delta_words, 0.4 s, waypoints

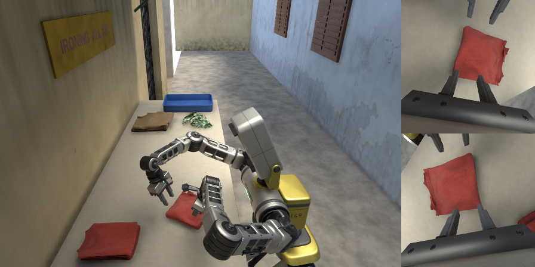R -150 815 963, 32 95 7, -43 21 -88, 41. L -18 817 898, -25 90 37, 43 -24 87, 42. Base. Camera 923, 0 45 89, 100 1 0

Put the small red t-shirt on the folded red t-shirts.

R left 3 down 70 near 12 tipaway 1 cw 1 close 3 L left 12 down 69 near 12 cw 1 close 2
